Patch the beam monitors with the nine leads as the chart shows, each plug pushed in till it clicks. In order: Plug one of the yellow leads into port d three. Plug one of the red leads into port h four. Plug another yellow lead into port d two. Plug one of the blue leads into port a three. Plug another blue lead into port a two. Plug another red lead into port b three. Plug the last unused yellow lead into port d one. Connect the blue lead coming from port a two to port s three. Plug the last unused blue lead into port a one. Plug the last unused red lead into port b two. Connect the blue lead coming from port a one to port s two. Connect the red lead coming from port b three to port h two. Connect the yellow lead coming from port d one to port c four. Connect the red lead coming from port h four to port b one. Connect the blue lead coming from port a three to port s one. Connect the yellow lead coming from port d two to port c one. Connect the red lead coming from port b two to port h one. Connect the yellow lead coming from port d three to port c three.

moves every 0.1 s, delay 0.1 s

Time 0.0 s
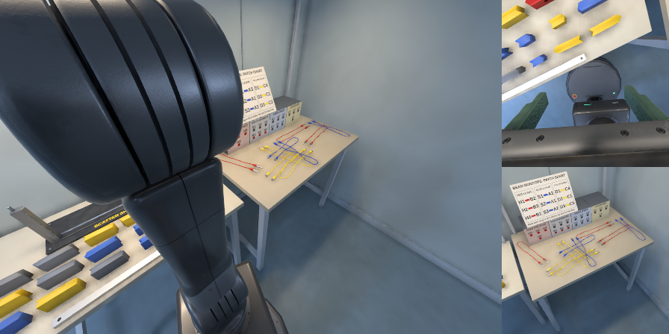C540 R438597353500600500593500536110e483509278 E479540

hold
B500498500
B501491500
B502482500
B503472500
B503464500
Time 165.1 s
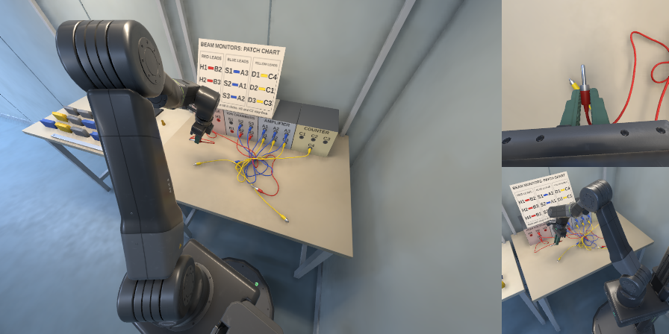C550 R441635405461591515536500593013e450524323 E443550

R520503518501530499500
R520504519501530500500
R520504520500530500500
R519504521500530499500
R518505521501530499500
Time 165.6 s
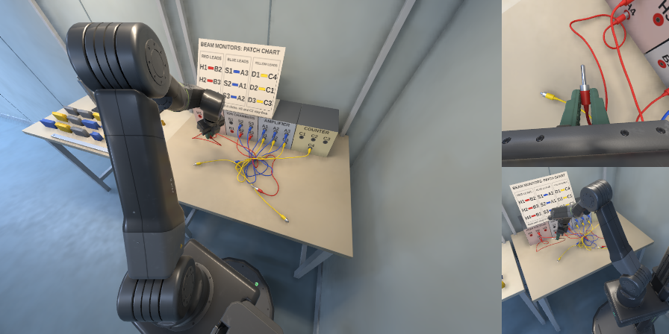C550 R452637416476591533581500559013e451526325 E443550

R518505520501531500500
R518506520501531500500
R517507520500530500500
R516509520500530499500
R516511519500530499500
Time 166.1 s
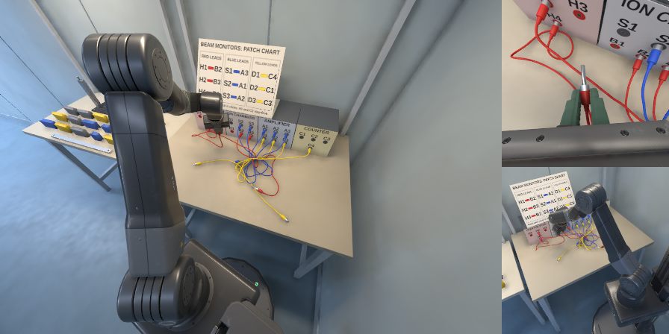C550 R462642428498591541600500505013e449531332 E443550

R516517520501528500500
R515524520501525500500
R511528516501516500500
R506528510501507499500
R504523505
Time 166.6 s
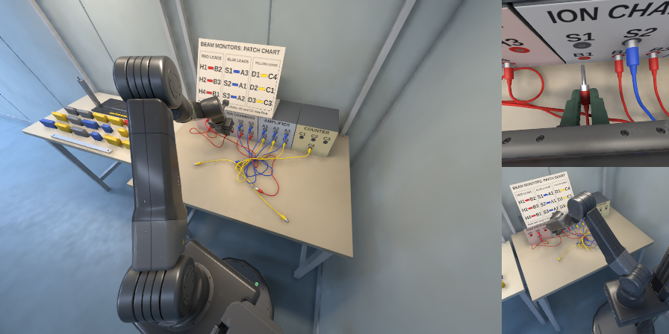C550 R468655437513591539595500469013e448543343 E443550

R502515502500501500500
R501507500
hold
R500499498
hold
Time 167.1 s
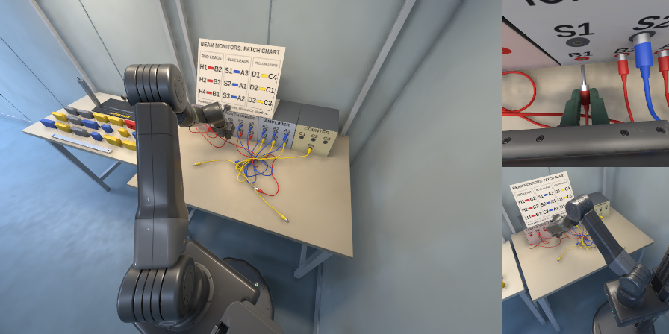C550 R469659438514591539595500468013e448546346 E443550

hold
hold
R500500501
R501500504
R502499505
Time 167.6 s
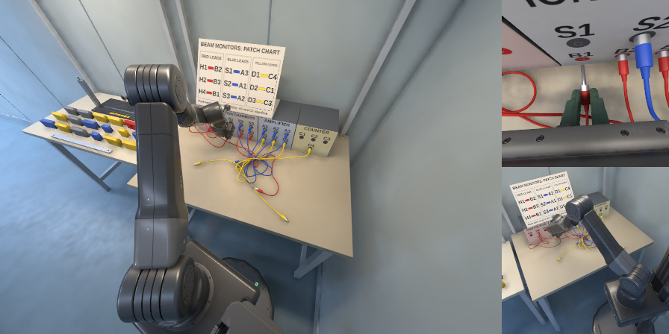C550 R469659439514591539595500468013e448547346 E443550

R502499504
R502499504
R502499504
R502499505
R502499505
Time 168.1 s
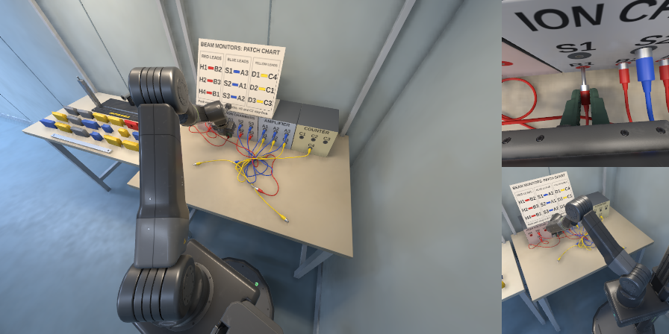C550 R470659442514591539595500468013e448549348 E443550

R501499504
R502499504
R502499506
R502499507
R502499506
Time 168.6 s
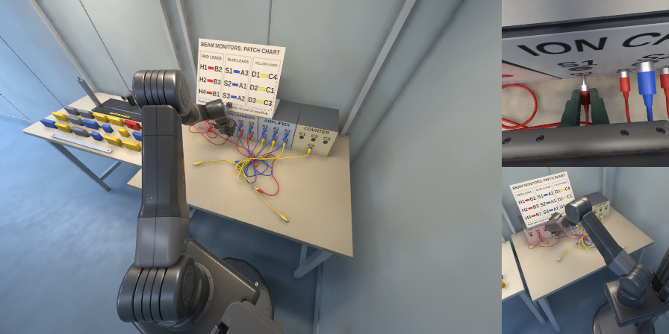C550 R471659445514591538595499468013e449551349 E443550

R502499506
R503500508
R503500509
R503500509
R503500508
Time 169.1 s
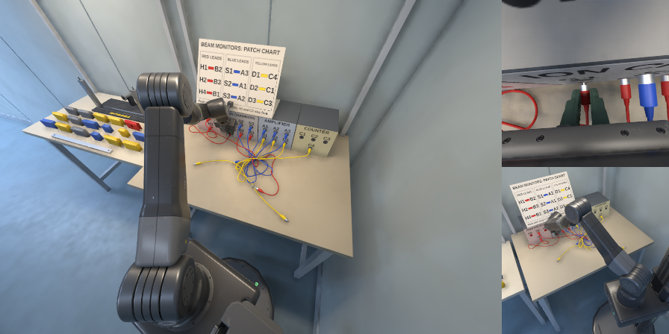C550 R472659448513591538595500468013e449553351 E443550

R502500506
R502499505
hold
hold
hold
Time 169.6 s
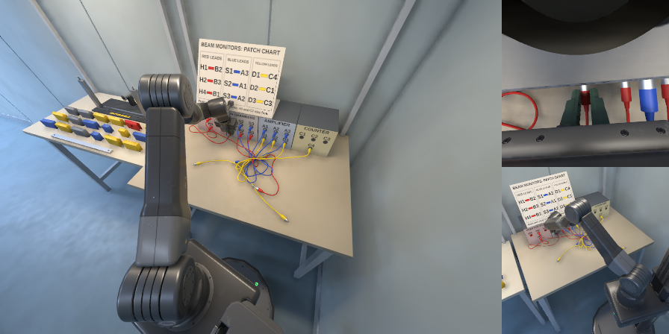C550 R472659448513592538595500468013e450553352 E443550

R501499502
R500499499501500500517
hold
hold
hold
hold
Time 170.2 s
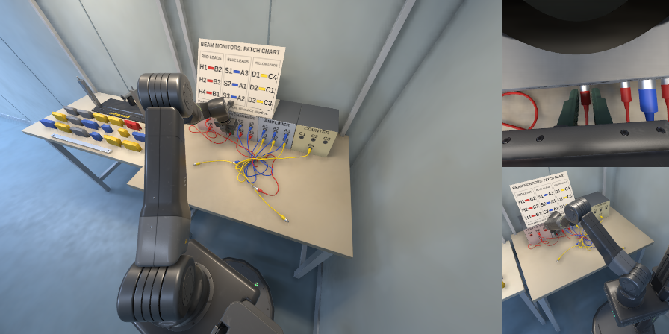C550 R472659447513592538595500468030e449553351 E443550

hold
R499497498
R499492495
R498485490500499500500
R496474484499496500500
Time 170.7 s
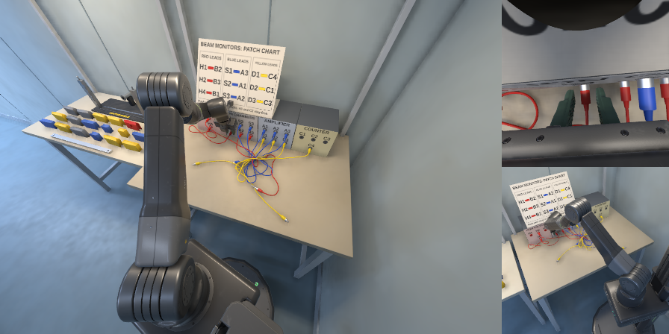C550 R471657446513591538595500468030e449550348 E443550

R495466480499491500500
R498469478497483501500
R501477477495476501500
R504484477494472500500
R506489475494471500500
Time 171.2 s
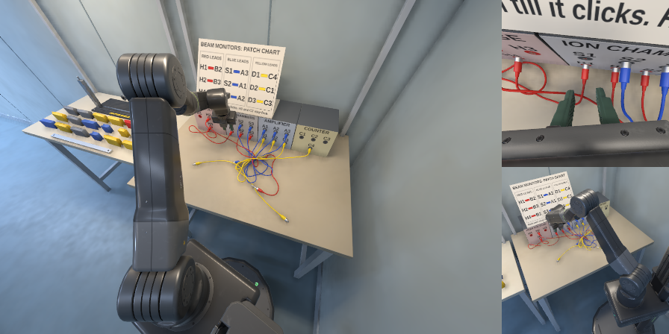C550 R470643436502593536600499498030e453537338 E443550

R508493473494472500500
R508496472494472499500
R508497472495472498500
R509498473495472497500
R510500472495472497500
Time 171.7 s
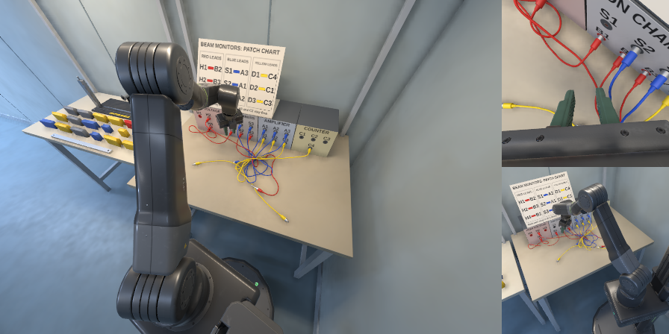C550 R474640421488597523587499549030e458533333 E443550

R509502472495472497500
R509503473496472496500
R510505473497472495500
R510508474497472495500
R509511476497472495500
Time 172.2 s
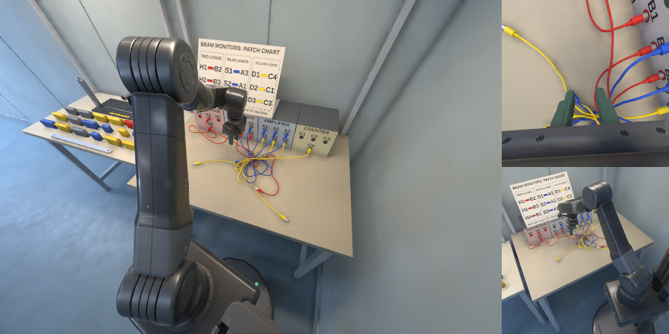C550 R480642407487599508549499587030e461531330 E443550

R507515480498474495500
R506517484498476495500
R504519489499481496500
R502520493500486497500
R500517496500491498500
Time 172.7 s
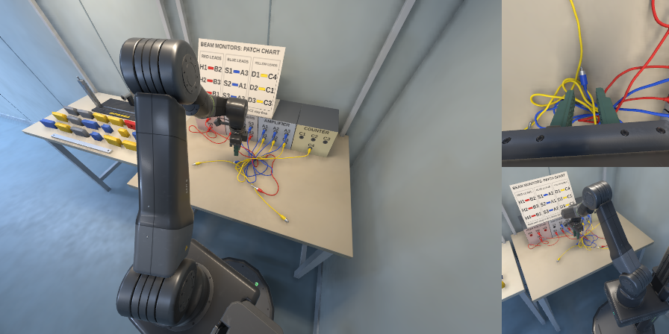C550 R483652398493600501508500600030e461533333 E443550

R499512498
R500506499500499500500
R500502499
hold
hold
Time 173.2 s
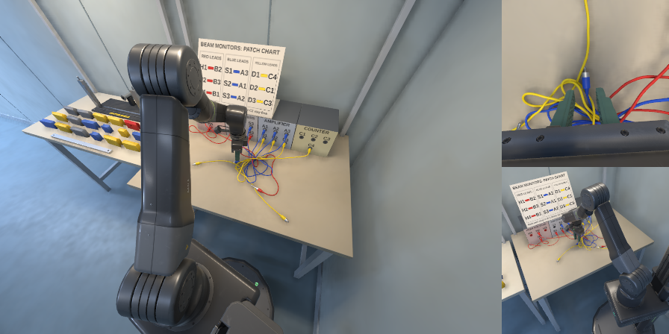C550 R483657398494600500502500600030e461534335 E443550

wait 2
R494501500500500502493
R488505501500501505500
R487510501501501508500
R490513500501501509500
R495513499500500507500
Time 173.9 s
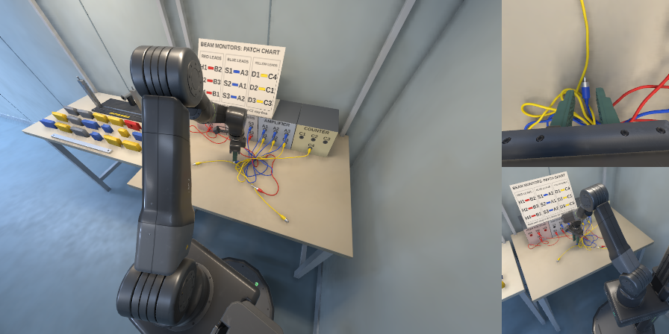C550 R479660399486599501503500600027e462537337 E443550

R498510499
R499505499
hold
hold
hold
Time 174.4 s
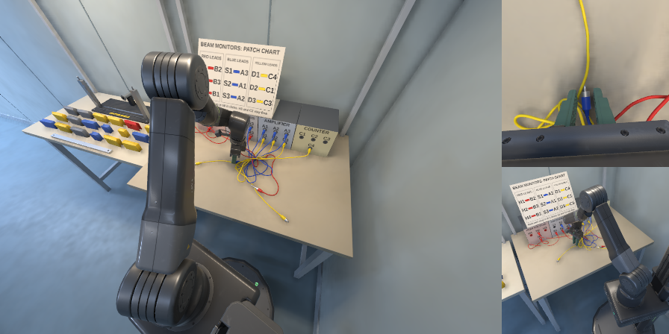C550 R478664398481598500503500600023e463539339 E443550

R500501499
R500503499
R500505499
R500505499
R500504499
R501503499
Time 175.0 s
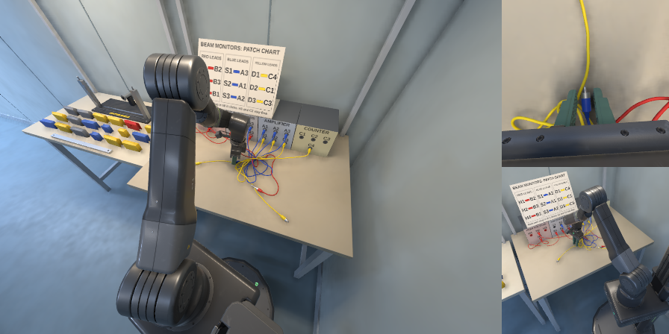C550 R478666398481598500503500600023e464540340 E443550

R503503499
R505501499
R506500499
R506500499
R505500499
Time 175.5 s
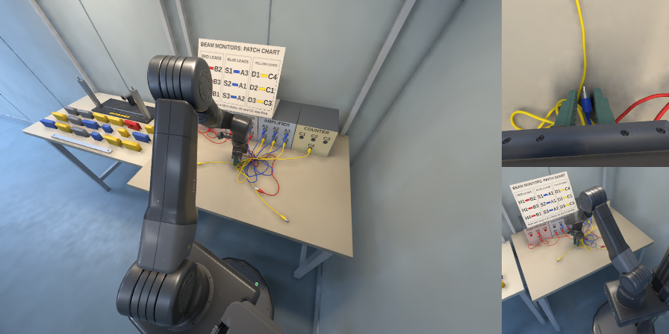C550 R480667398481598500503500600023e465541340 E443550

hold
hold
hold
hold
hold
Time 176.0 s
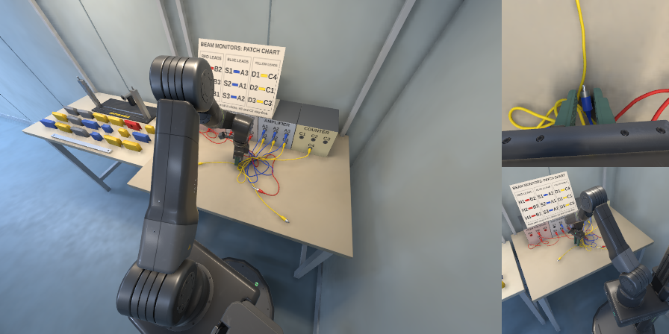C550 R481667398481598500503500600023e466541340 E443550

hold
hold
R500500499500500500477
hold
hold
